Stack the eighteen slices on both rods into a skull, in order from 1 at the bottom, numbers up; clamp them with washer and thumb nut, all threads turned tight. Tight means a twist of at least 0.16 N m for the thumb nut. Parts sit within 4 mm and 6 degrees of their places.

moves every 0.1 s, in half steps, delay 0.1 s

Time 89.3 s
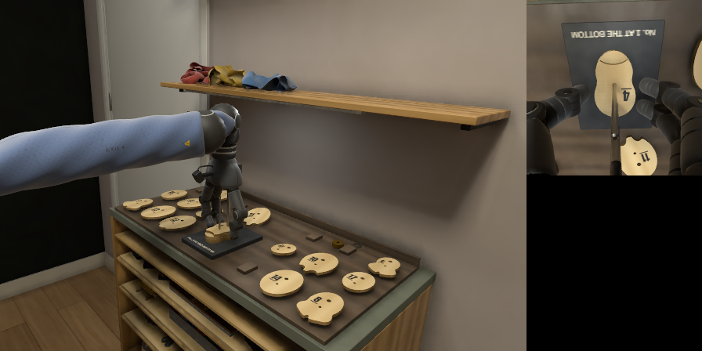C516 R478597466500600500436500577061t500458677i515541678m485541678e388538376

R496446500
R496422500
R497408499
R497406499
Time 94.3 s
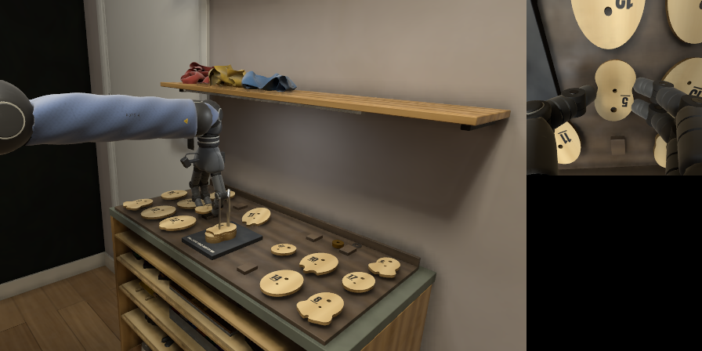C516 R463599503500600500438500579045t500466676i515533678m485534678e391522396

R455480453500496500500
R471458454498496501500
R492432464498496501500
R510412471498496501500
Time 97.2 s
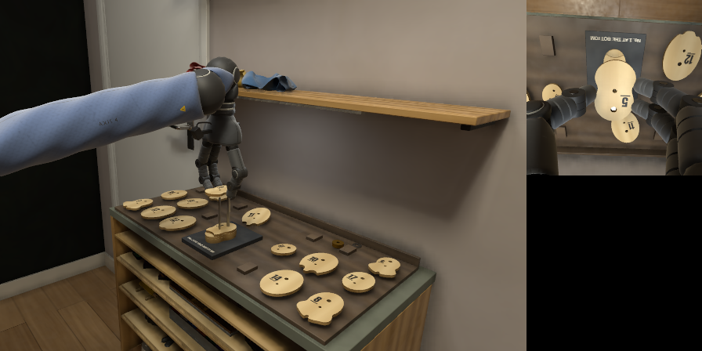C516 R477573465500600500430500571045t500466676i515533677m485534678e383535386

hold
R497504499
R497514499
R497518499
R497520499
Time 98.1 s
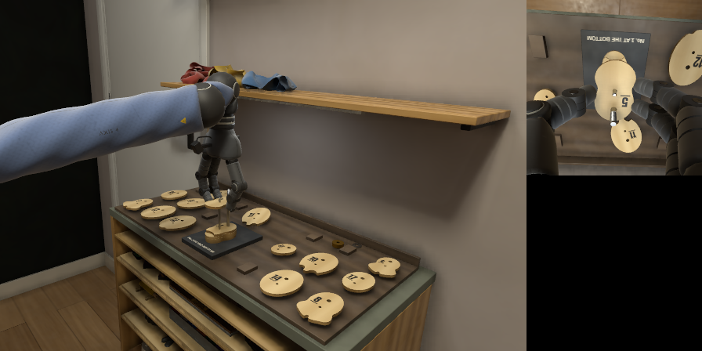C516 R477581465500600500430500571045t500466676i515533677m485534678e384536382

R497550499
R497542499
R497528499
R497516499
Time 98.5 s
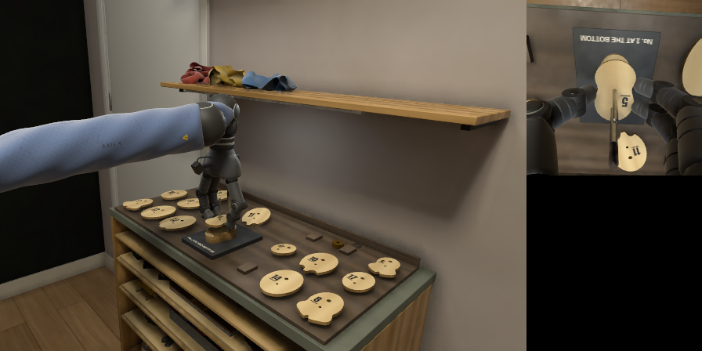C516 R477593465500600500430500571045t500466676i515533677m485534678e386538378

hold
R497498499
hold
hold
Rt500507499i500495499m500494499
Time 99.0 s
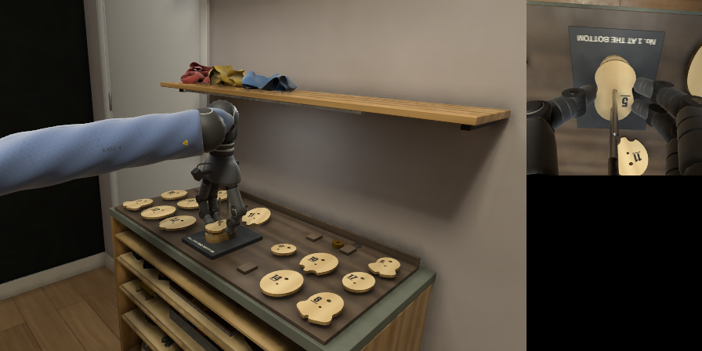C516 R477595465500600500430500571045t500466676i515533677m485534678e386538377

Rt500499500i500499500m500499500
Rt500498500i500501500m500502500
Rt500498500i500503500m500503500
Rt500497500i500504500m500504500
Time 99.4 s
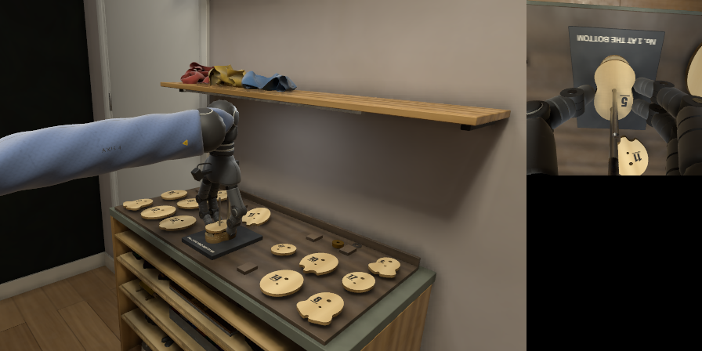C516 R477595465500600500430500571049t500463676i515534678m485535678e386538377

Rt500492500i500508500m500508500
Rt500491500i500509500m500509500
Rm500507500
Rt500496500
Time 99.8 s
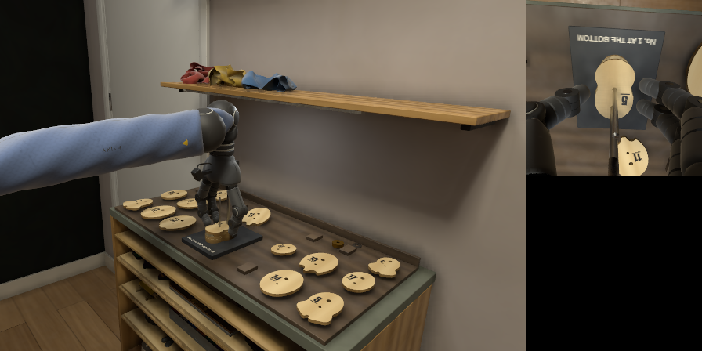C516 R477595465500600500430500571061t500457677i515541678m485541678e386538377

hold
R497488499
R497470499
R497444499
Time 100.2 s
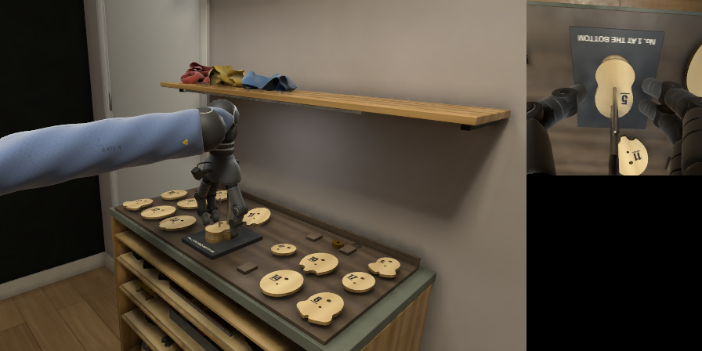C516 R477594465500600500430500571068t500454676i515544678m485545678e386538377

R496420500
R496410502
R498408501
R500420496
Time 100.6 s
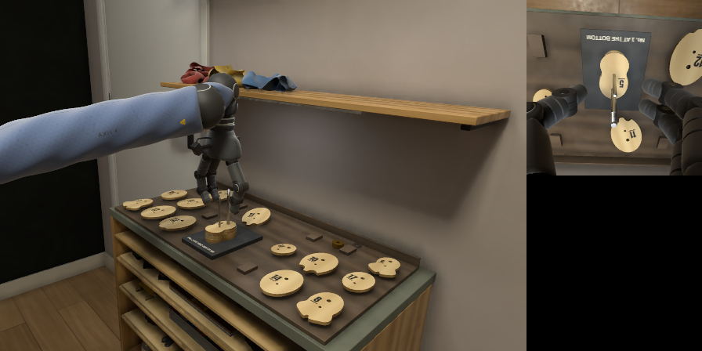C516 R477581465500600501430499571069t500454676i515544678m485545678e383537382

R502436490
R515458475
R532482456497498499500
R549498435
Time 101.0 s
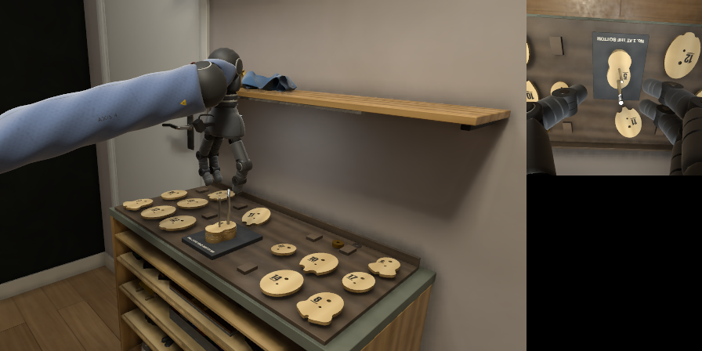C516 R479568462500600501430499571069t500454676i515544678m485545678e383534387

R557504420498498501500
R561510413500496500500
R561516413499494498500
R558526413499494498500
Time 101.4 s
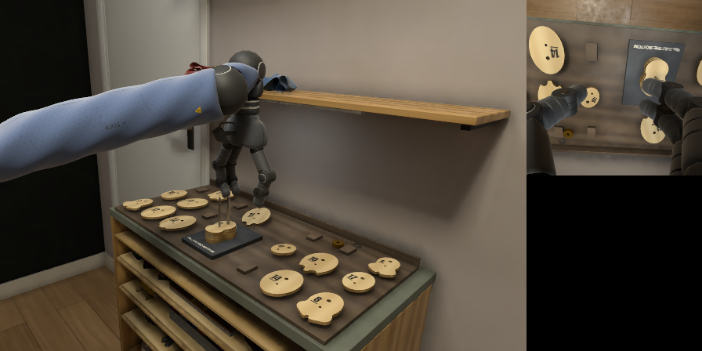C516 R493570444500600500428500569069t500454676i515544678m485545678e388535381

R554532414499494498500
R552536413499494498500
R550540414500494500500
R551540416500494500500
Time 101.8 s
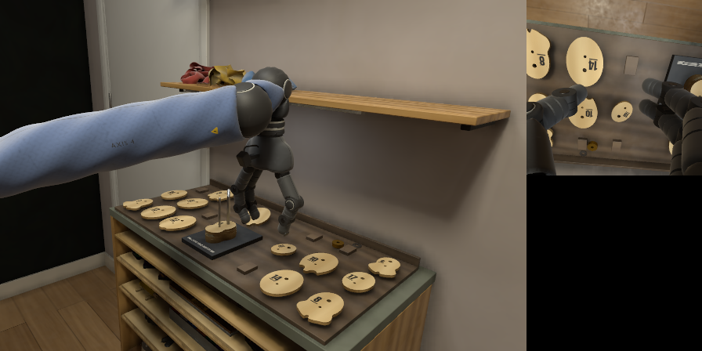C516 R505577426500600500425500566069t500454676i515544678m485545678e394537372

R553538415499494498500
R552538413499494498500
R549540412499494498500
R548536420499494498500
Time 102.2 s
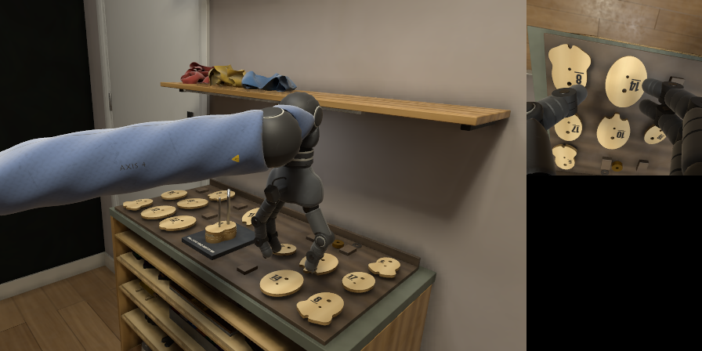C516 R515586410499600500422500563069t500454676i515544678m485545678e401537362

R543532428499494498500
R535528439499494498500
R526526452
R516520468501496497500
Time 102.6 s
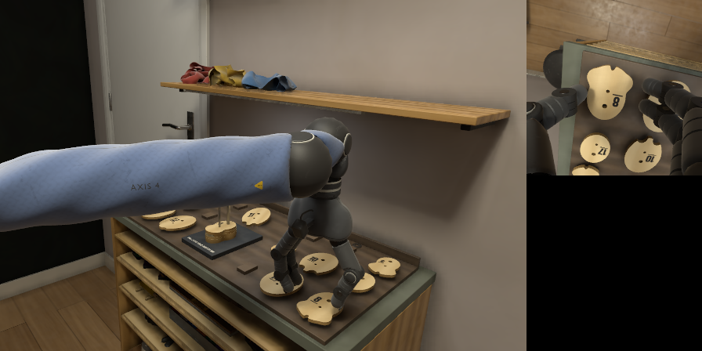C516 R526595393500600499419500559069t500454676i515544678m485545678e408536351

R506516484
R498512496
R497504499500500500500
hold
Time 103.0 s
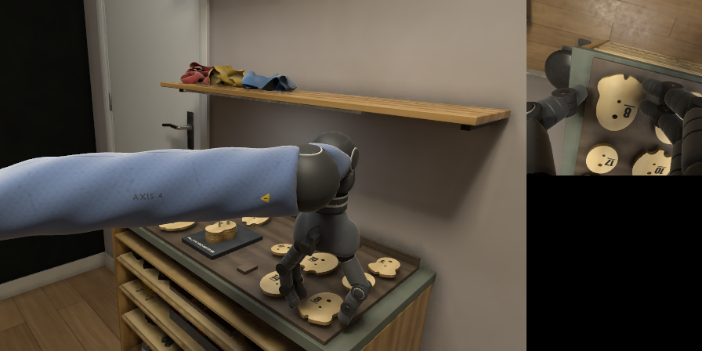C516 R527599390500600500418501558069t500454676i515544678m485545678e410536347

hold
hold
B502500500
B507498500
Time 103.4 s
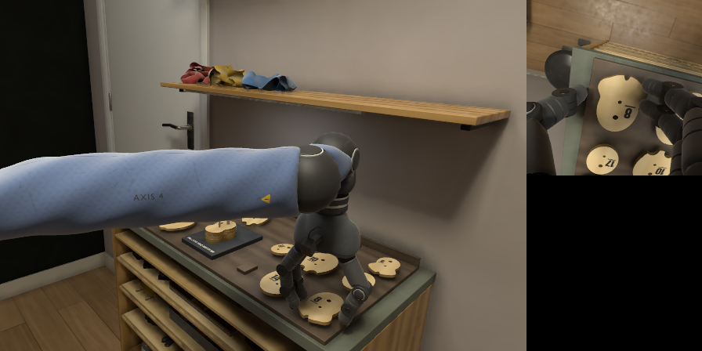C516 R528599390500600500418500558069t500454676i515544678m485545678e410536346

B515496500
B524494500
B531492500
B537490500
